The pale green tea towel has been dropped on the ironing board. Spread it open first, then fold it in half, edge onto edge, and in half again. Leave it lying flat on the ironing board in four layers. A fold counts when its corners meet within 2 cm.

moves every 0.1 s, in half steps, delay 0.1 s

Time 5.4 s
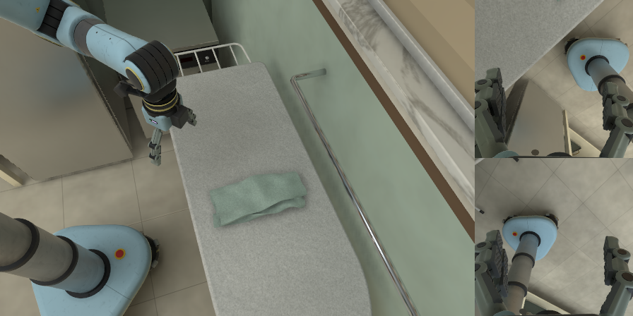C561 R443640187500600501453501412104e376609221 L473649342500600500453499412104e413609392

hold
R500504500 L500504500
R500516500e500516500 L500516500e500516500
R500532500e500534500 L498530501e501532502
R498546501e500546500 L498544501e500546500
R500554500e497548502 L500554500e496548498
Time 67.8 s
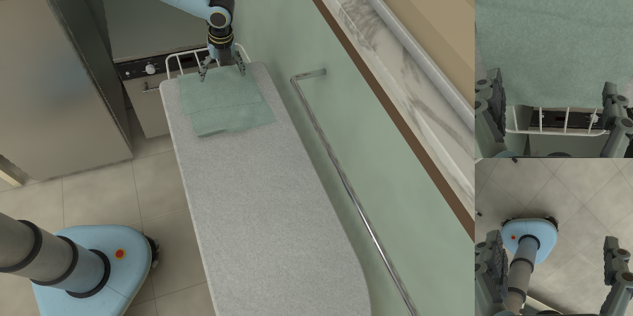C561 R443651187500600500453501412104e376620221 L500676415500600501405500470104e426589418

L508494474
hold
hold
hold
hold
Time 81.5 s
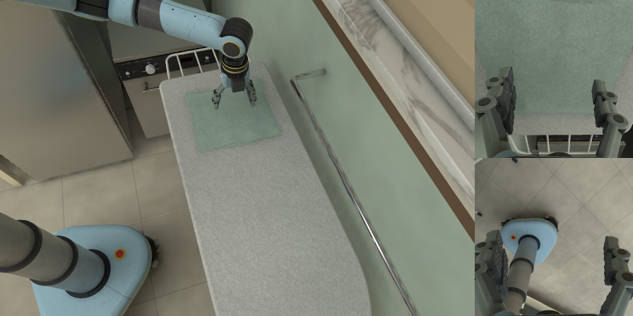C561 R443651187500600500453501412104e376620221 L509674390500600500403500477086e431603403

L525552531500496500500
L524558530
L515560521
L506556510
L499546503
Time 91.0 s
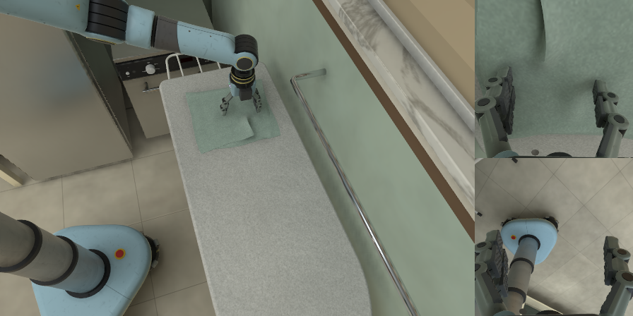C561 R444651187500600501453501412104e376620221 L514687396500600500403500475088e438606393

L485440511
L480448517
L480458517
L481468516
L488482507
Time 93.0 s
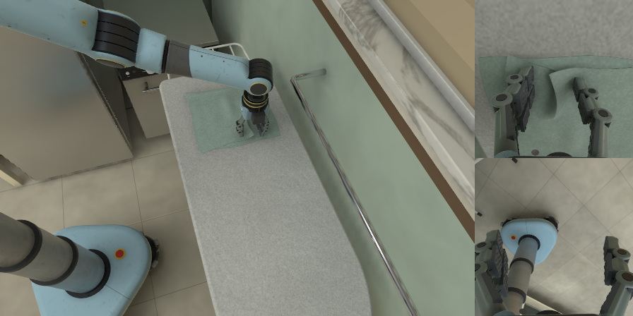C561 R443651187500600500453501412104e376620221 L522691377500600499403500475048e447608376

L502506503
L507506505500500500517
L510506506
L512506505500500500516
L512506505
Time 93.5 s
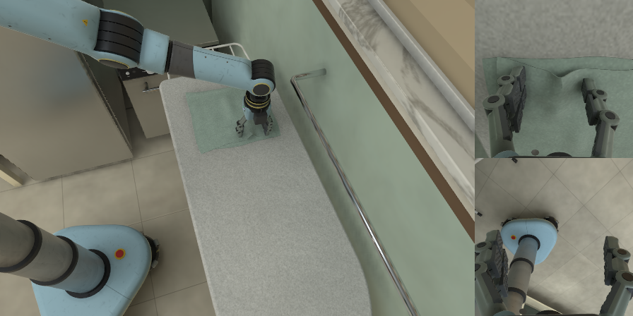C561 R443651187500600500453501412104e376620221 L524692377500600499403500475072e450606373

L511508503502500499508
L506506503
L503502501
L504486502
L500466504
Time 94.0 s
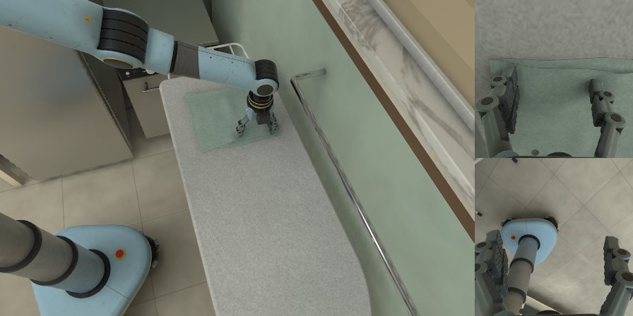C561 R443651187500600501453501412104e376620221 L526691378500600500403500475081e452604372

L492444514
L480438526500500500505
L466450548
L454468568498500501510
L447478580
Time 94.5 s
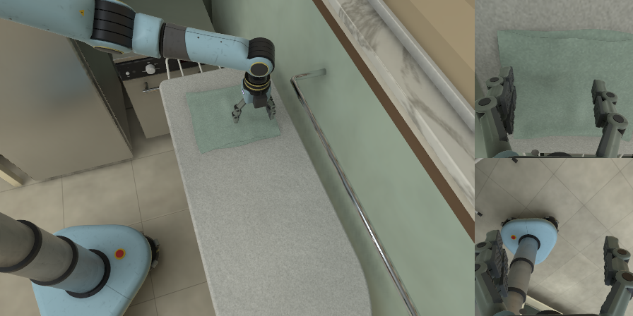C561 R443651187500600501453501412104e376620221 L520679387501600501403501475091e441606389

L448480577498500501505
L453482569
L458484559
L467486550
L474490538
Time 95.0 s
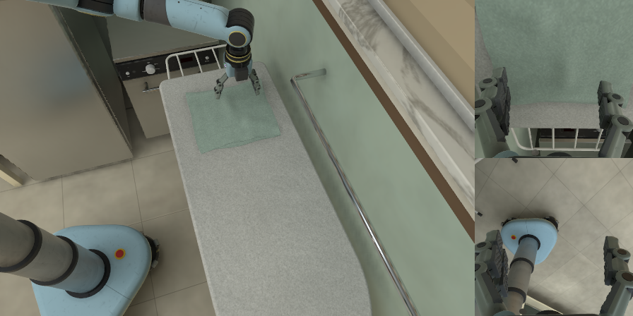C561 R443651187500600501453501412104e376620221 L509676403501600500403501475096e432598407

L485494522
hold
hold
hold
hold
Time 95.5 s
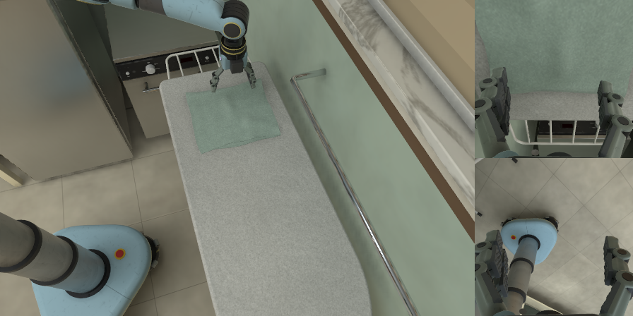C561 R443651187500600501453501412104e376620221 L507675406500600500403500475096e430596410

L491512519
L484526540
L478540554
L478548554
L483554538
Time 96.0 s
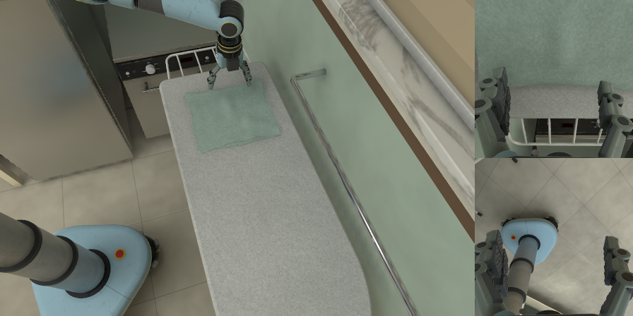C561 R443651187500600500453501412104e376620221 L504683415500600499403500475096e429597410

L492554518
L498546504
L498536501
L500522500
L500510500502500499493
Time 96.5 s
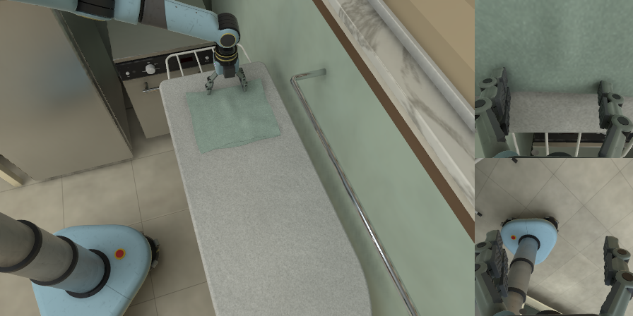C561 R443651187500600500453501412104e376620221 L503693418500600499403500475096e432602403

hold
L499498498502500499490
L500498500502500499490
L501498502500500500490
L501498502500500500490
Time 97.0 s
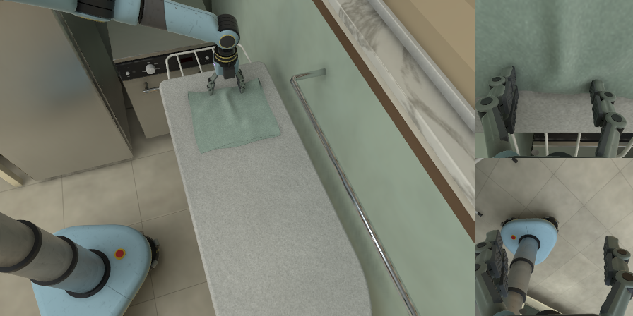C561 R443651187500600501453501412104e376620221 L503693417500600500403500475077e432602403

L502498499501500497490
L500498500501500497490
hold
L501500502500500500497
L500500500500500500490
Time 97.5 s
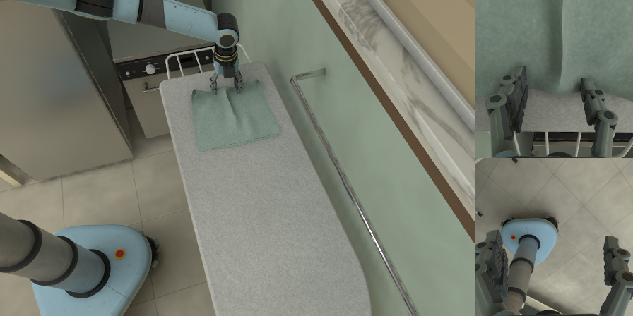C561 R443651187500600500453501412104e376620221 L503692418500600500403500475060e431602404

L500500500500500500490
hold
L500502500500500500497
hold
hold
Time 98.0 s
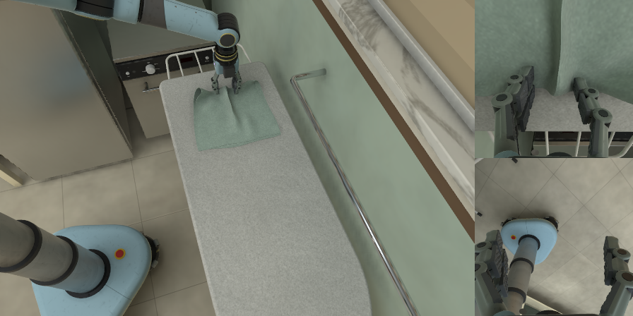C561 R443651187500600501453501412104e376620221 L503692417500600500403500475048e432602404

L500502500500500500490
L500500500500500500490
L500500500500500500492
hold
hold
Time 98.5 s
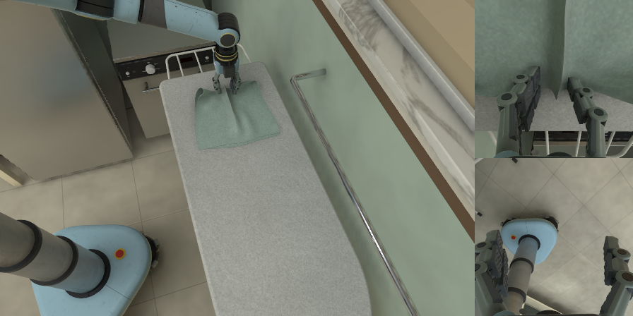C561 R443651187500600501453501412104e376620221 L503692418500600500403500475034e432602404

hold
L500502500500500500490
L500502500500500500490
L500502500500500500492
L498502501500500500490
L497502499500500500490
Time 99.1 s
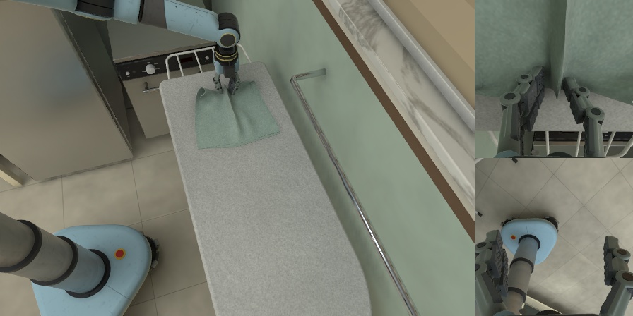C561 R443651187500600501453501412104e376620221 L503692418500600500403500475022e432602404

L497502499500500500491
hold
L498502501500500500497
hold
hold
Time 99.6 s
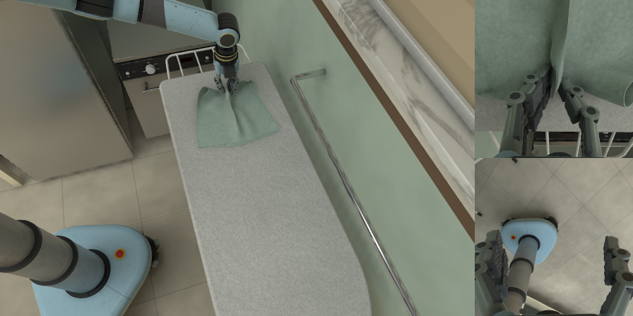C561 R443651187500600501453501412104e376620221 L503692417501600500403501475007e431602404

hold
L498504501
hold
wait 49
L499494498492500498500
L499484498484500496500
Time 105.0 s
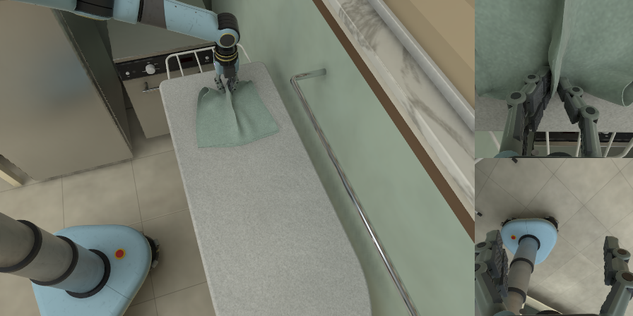C561 R443651187500600501453501412104e376620221 L503692417501600499403501475006e431601405

L501474497476500495500
L501470495474500495495
L501468495475500494500
L500472496478500494500
L502482499486500496500
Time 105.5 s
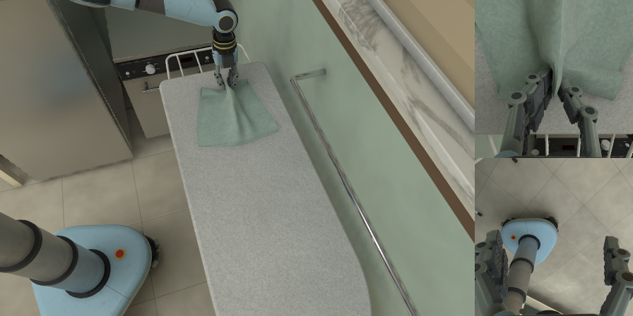C561 R443651187500600501453501412104e376620221 L503685416505598479403500475004e430596410

hold
hold
hold
hold
hold
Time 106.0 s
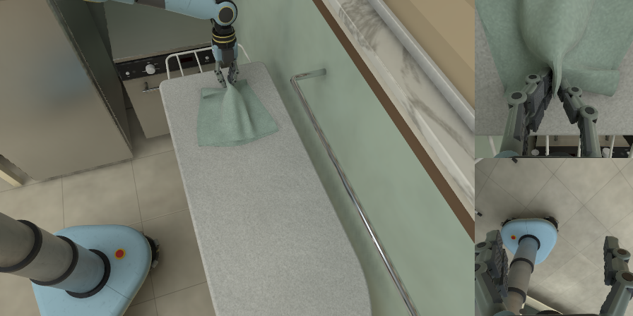C561 R443651187500600500453501412104e376620221 L504684416506597475403500475004e430595410

L497500499
hold
L497500499
hold
hold
hold
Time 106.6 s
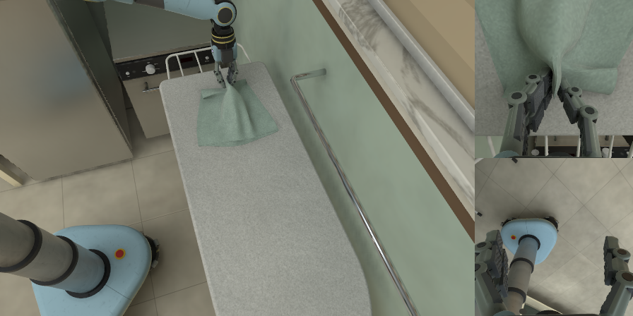C561 R443651187500600500453501412104e376620221 L503684416506597475403500475004e430595411

hold
L496500509508500502500
L494502522518500503500
L490502534524500505500
L489504544525500506500
L485506550525500506500
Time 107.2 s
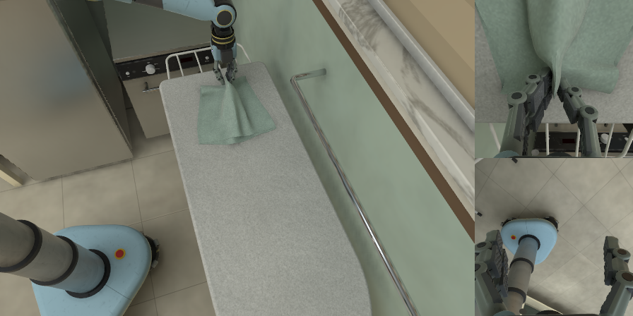C561 R443651187500600500453501412104e376620221 L502685422503599490403500475004e429595411

L485508550522500506500
L486506548514500504500
L488504542505500501500
L491504533
L494502525
